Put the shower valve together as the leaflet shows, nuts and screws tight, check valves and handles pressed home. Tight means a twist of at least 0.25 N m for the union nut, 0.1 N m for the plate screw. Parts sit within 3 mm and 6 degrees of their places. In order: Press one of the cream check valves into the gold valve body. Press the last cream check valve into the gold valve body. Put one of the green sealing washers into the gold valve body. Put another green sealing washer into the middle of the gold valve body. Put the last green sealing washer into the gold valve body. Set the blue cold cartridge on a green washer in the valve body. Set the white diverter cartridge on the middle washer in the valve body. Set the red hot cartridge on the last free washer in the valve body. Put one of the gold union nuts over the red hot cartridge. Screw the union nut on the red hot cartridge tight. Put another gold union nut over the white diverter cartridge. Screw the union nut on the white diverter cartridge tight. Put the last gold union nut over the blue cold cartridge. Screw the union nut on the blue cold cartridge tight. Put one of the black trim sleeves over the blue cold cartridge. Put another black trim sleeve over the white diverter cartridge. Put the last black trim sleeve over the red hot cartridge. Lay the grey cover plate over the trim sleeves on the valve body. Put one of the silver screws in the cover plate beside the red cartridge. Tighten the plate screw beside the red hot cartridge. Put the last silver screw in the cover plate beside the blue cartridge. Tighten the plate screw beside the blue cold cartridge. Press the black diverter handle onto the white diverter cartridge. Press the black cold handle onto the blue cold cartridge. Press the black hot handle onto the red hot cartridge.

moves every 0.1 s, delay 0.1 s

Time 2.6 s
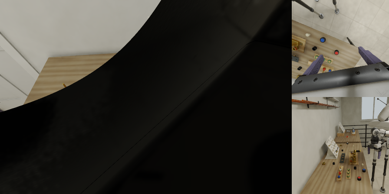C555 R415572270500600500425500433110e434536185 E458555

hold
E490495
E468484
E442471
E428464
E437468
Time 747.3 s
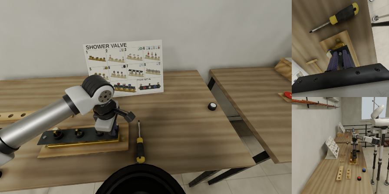C547 R468617313499600501496501400016e409562244 E494547

R500499501500466499500
R500499500500467500500
R500500500500467500500
R500501500500467500500
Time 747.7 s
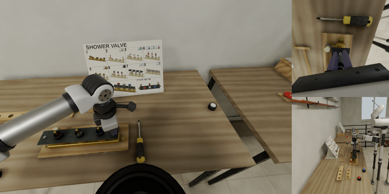C547 R468617314500600500537500407016e411557244 E494547

R500500500501467500500
R500500499500467500500
R500500499500467500500
R500500500500472500500
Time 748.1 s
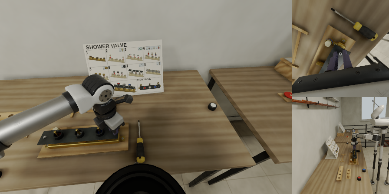C547 R468617313499600500578501438016e412552243 E494547

R500500500501484500500
R500500500
R500500500500499500500
hold
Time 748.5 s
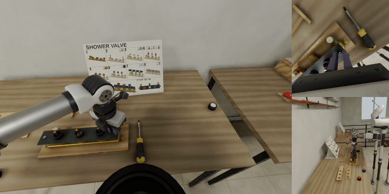C547 R468617313499600501592501460016e413549242 E494547

hold
hold
hold
R500500500500500500484
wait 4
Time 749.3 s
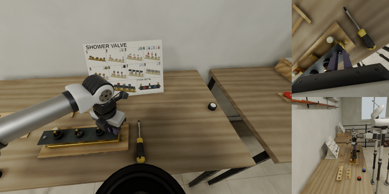C547 R468617313499600500592501460011e413548242 E494547

hold
hold
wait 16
R501500500500503500500
R501500500500509500500
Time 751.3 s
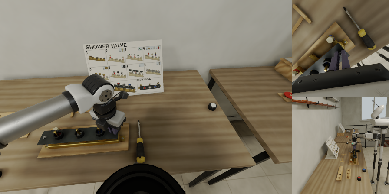C547 R468617313499600500592501460009e413548242 E494547

R500500500500514500500
R500500500500516500500
R500500500500517500500
R500500500500517500500
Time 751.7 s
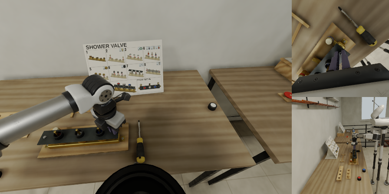C547 R468617313499600500584501446009e412550242 E494547

R500500500500517500500
R500500500500516500500
R500500500500516500500
R500500500500517500500
